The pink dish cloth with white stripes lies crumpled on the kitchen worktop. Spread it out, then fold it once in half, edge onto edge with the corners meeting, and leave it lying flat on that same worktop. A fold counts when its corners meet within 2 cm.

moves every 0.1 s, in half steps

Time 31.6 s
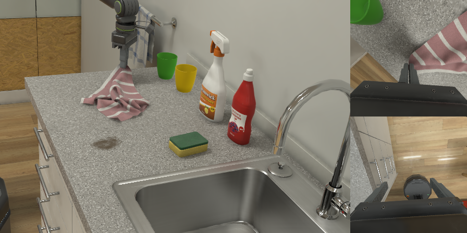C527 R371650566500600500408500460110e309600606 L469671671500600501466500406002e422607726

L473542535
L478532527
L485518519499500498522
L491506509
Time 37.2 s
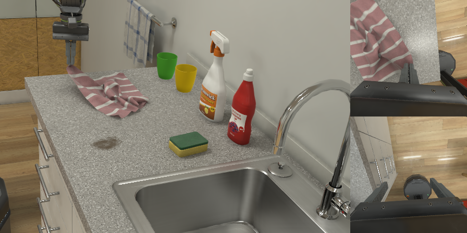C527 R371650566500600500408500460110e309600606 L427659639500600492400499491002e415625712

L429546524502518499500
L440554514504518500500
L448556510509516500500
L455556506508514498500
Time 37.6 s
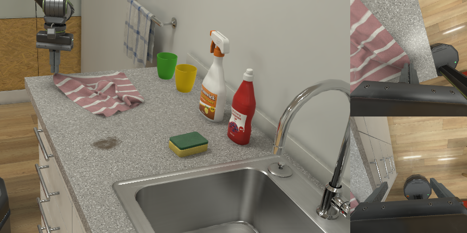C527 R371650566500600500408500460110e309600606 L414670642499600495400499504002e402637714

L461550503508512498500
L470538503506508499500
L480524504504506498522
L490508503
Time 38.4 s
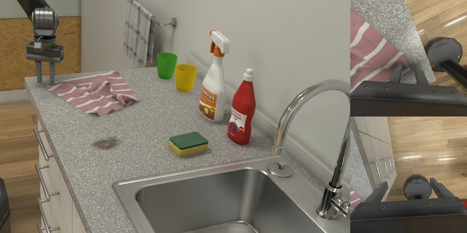C527 R372650566500600500408500460110e309600606 L407678643500600499401500511032e391645711

L499470498493500499500
L510458490489494501500
L524450478489486501500
L544454460492478502503
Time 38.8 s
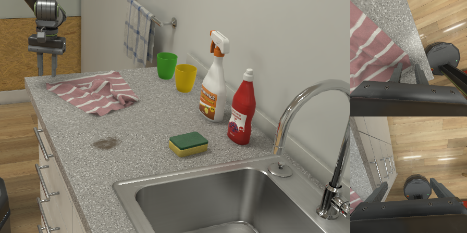C527 R371650566500600500408500460110e309600606 L410670640500600493400500506032e399640712

L563462448496470500500
L571468442498464501500
L571470442500464500500
L572470443499464498500
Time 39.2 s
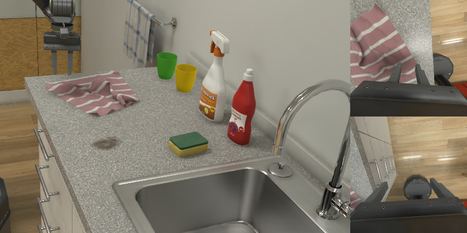C527 R372650566500600500408500460110e309600606 L426663627501600491402499481035e408633699

L574470444499464498500
L574470444500464500500
L572470443500464500500
L570472444499464498500
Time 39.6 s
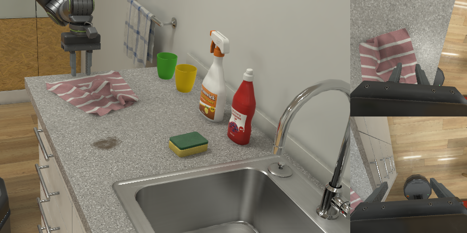C527 R372650566500600500408500460110e309601606 L443657615502600492411498454035e413626683

L563474448499468498500
L545480462499476498500
L529486478499484498500
L511492492
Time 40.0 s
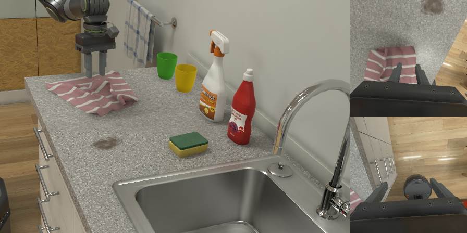C527 R372650566500600500408500460110e309601606 L454653606504600492421498438035e415618671

L502496499501498497500
hold
hold
hold
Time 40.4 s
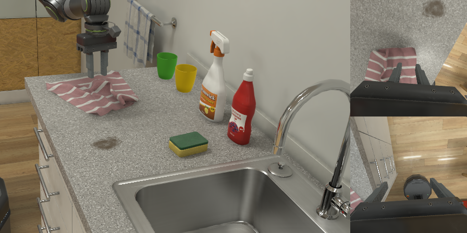C527 R372650566500600500408500460110e309601606 L455653605505600493422499438035e415618670

hold
L497504499499492498500
L498512496499484498500
L500522491499476498500
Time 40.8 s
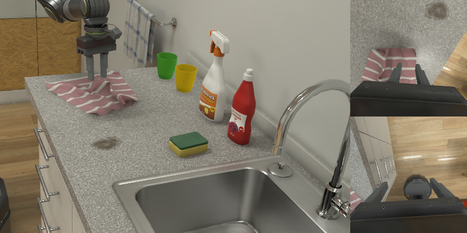C527 R372650566500600500408500460110e309601606 L455655604506600493427500431035e415619670

L502528487499470498500
L504530486498466496500
L502530487498466496500
L501530488498466496500
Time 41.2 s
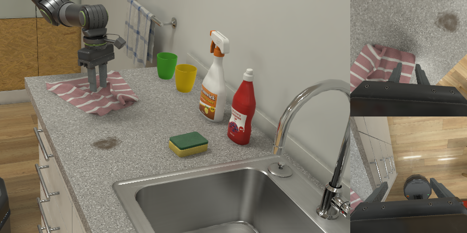C527 R372650566500600500408500460110e309601606 L456663601509599494447500415035e412620666

L502530487498466496500
L502530487498468496500
L501530488498470496500
L500538491499474498500
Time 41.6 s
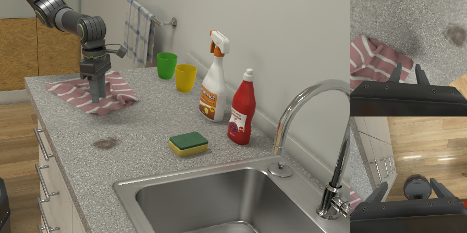C527 R372650566500600500408500460110e309601606 L457670598513599496469500405035e409621662

L500544496499482498500
L499546498499490498500
L498542501
L496526502
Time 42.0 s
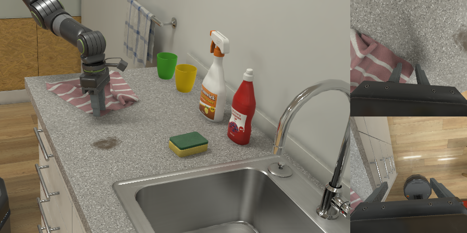C527 R372650566500600500408500460110e309601606 L458681597513599497476500403035e406622659

L495512503499502498490
L496504505
L497500506500500500478
L498500508
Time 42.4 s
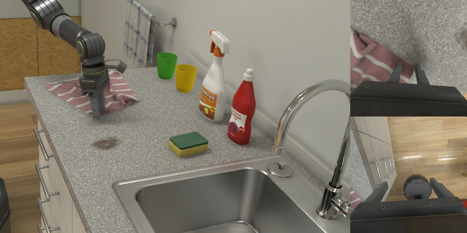C527 R371650566500600500408500460110e309601606 L458681598514599496475500403034e406622659

L498500508500500500466
L498500508
L497500506
L497500506
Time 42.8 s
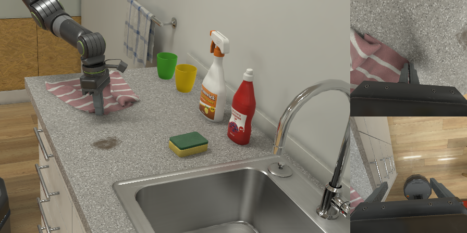C527 R372650566500600500408500460110e309601606 L458681598514599496475500403003e406623660

L498500508
L498500510
L498498510
L495488507501500502500
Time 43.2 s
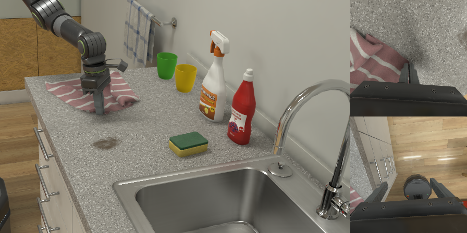C527 R371650566500600500408500460110e309601606 L458681600514599496475500403003e406623661

L491470500500502504500
L485446492501506506500
L477430487502510508500
L466442479503510510500
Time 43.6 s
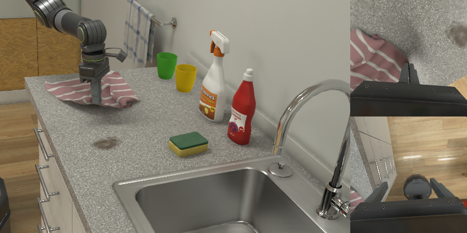C527 R372650566500600500408500460110e309601606 L455670597508600497470499405003e408621660

L460464472505510509500
L460500467505508509500
L466526466502508508500
L471542470501506506500
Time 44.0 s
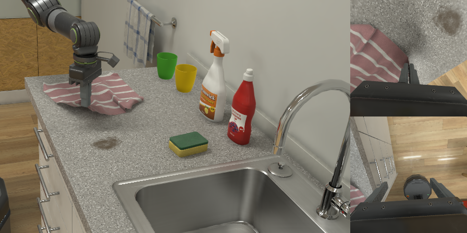C527 R371650566500600500408500460110e309601606 L448672590501600499464500407003e405618652

L477544474501504502500
L482534480501504502500
L487520489500502500521
L492504498500500500500
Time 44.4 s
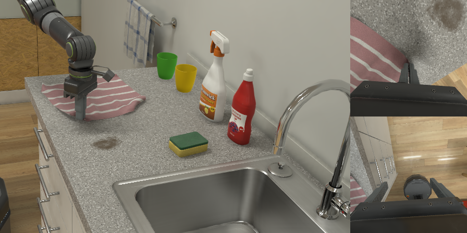C527 R372650566500600500408500460110e309601606 L445680585500600500462500407003e402614645

L492496502500500500529
L496492505
L494490506
L496480505
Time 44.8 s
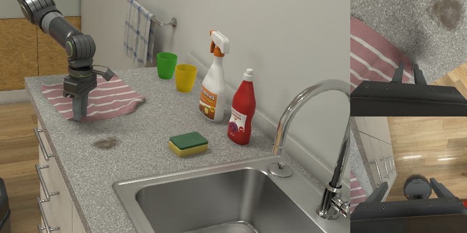C527 R372650566500600500408500460110e309601606 L445678585500600500462500408031e402614645

L497470506
L507456517499506498500
L521448527496512497500
L540456544495520496500
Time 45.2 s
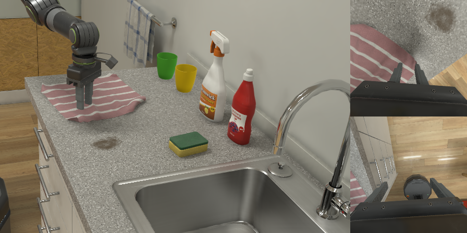C527 R371650566500600500408500460110e309601606 L449669589502600498456499410032e405616650

L557466560496528493500
L566472569495532491500
L566474569495534491500
L566474569495534491500
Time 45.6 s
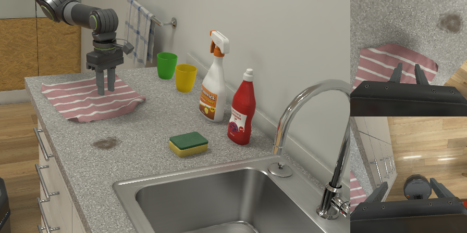C527 R372650566500600500408500460110e309601606 L464664603507600494435500424032e413616663

L566474569495532491500
L565476565495532491500
L558478562495530491500
L543482547496522493500
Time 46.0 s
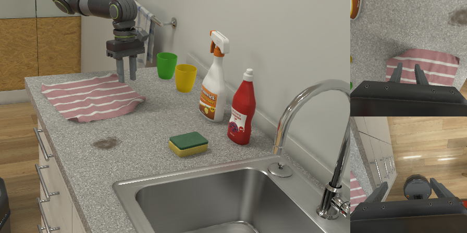C527 R372650566500600500408500460110e309601606 L478659617511599488419502441032e421612676

L526486531497514495500
L510492515
L500496504
hold
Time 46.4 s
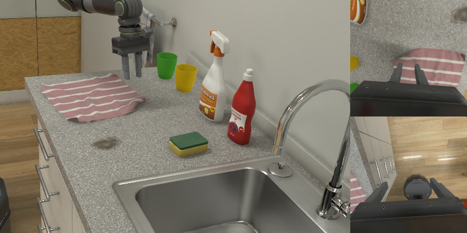C527 R372650566500600500408500460110e309601606 L481658619512598487417503445032e422611680

hold
L500506504496506497500
L506514506491512496500
L511526508486518496500
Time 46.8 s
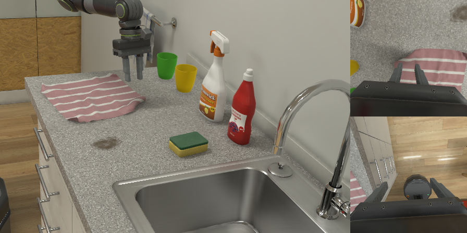C527 R372650566500600500408500460110e309601606 L482661620513597482414502450032e422612681

L516532509481522494503
L516536509478524493500
L515536508480524493500
L511542508485520492500
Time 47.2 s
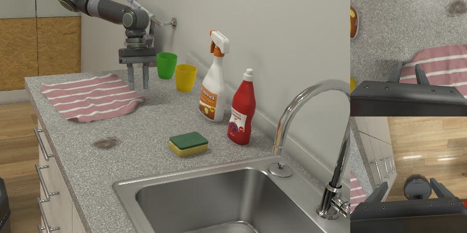C527 R372650566500600500408500460110e309601606 L487670621512593466406500466035e422614687

L506546506488512495500
L499546503495506498500
L496540502
L495526503
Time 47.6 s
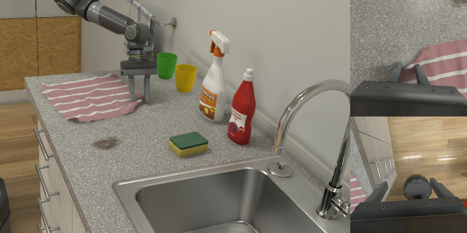C527 R372650566500600500408500460110e309601606 L488680622512592462405500470035e421615684

L495514503499500498488
L494502501
L492502502500500500490
L492502502500498500490
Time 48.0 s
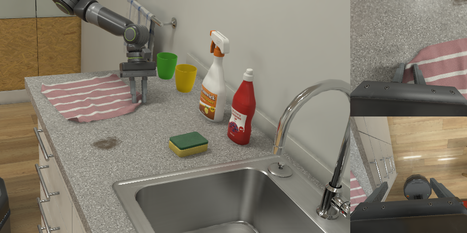C527 R371650566500600500408500460110e309601606 L487681622512591461404500470023e420616684

L492502502502498499490
L489502501502500499490
L489502501500500500490
L490502503500500500492
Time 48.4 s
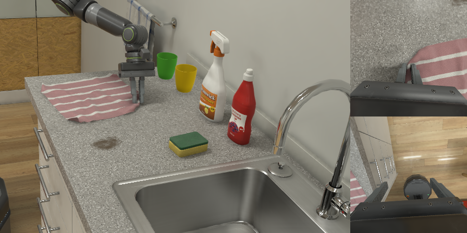C527 R371650566500600500408500460110e309600606 L486681621512591461405500470008e420617685

L490502503502500499494
L492502502
L492500502
L490494503503500496500
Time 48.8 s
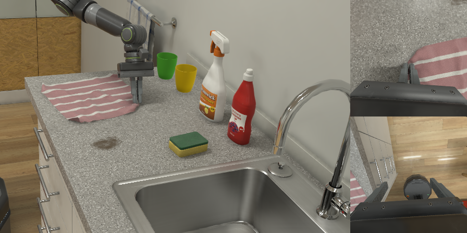C527 R372650566500600500408500460110e309600606 L485681621513591462405501470004e420617686

L490486503504500491500
L488468504506500481500
L485452506507500471500
L481444508510500468500
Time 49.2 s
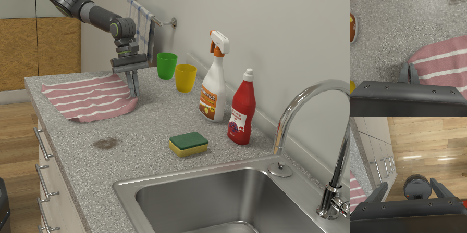C527 R372650566500600500408500460110e309601606 L483674622528590467406519471004e418621694

L480446509509500470500
L482458505506500477500
L487474505505500484500
L492486502
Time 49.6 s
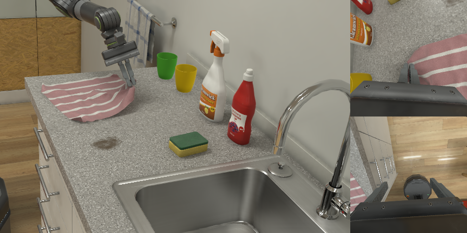C527 R371650566500600500408500460110e309601606 L480666623542586471410534472004e417623700

hold
hold
hold
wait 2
L488500504
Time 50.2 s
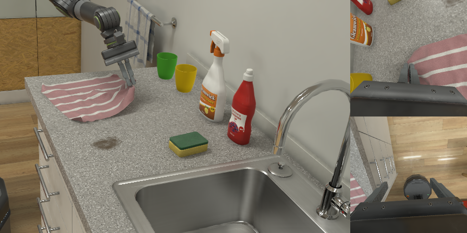C527 R371650566500600500408500460110e309601606 L480666623542586471410534472004e417623700

L480502509
L468506513
L458512516
L457522514
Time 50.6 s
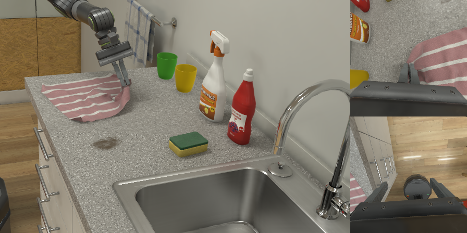C527 R372650566500600500408500460110e309601606 L474668625542586471410534472004e415626705

L461528512
L465530512
L470528512
L480520509
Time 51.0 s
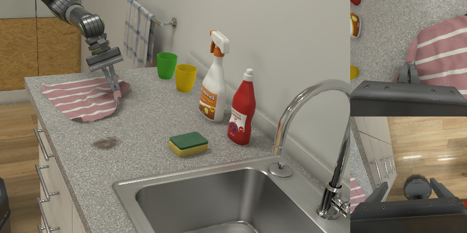C527 R372650566500600500408500460110e309600606 L467674627542586471410534472004e410630709

L485512506
hold
hold
hold
hold
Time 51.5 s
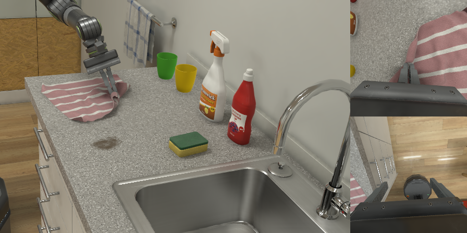C527 R372650566500600500408500460110e309600606 L466676628542586471410534472004e409632709

hold
L488494504
L479494507498498501500
L466494513497498504500
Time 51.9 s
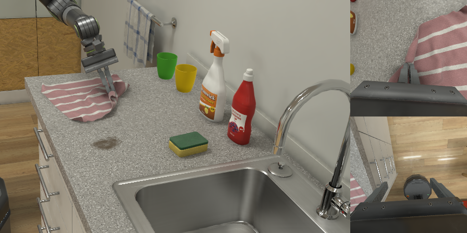C527 R372650566500600500408500460110e309600606 L463676629541586470410533471004e409632711

L457494516498500508500
L454498516494500514500
L456506515493500520500
L465506512494500519500
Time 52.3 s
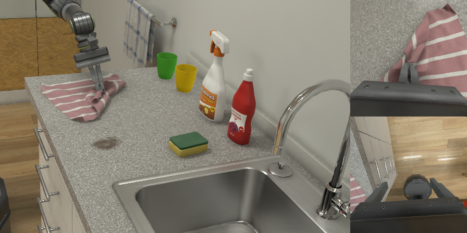C527 R371650566500600500408500460110e309600606 L454676632531589467407522470004e408631717

L477502508498500513518
L487498505498500505500
L495496503498500501526
L498494501
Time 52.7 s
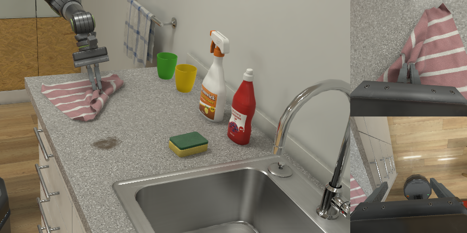C527 R371650566500600500408500460110e309600606 L452677632528590466406518470015e408630719

L498490501
L496480502
L496470505501500502500
L502460504505496504500
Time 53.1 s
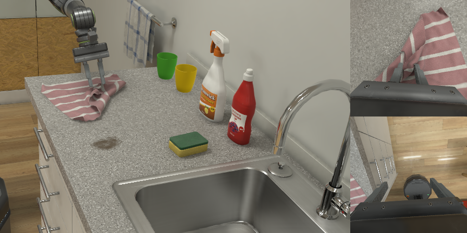C527 R371650566500600500408500460110e309600606 L452672633527590467406517469030e410628720

L509454500506492508500
L524458494511486512500
L537468489514482517500
L543474486516478521500
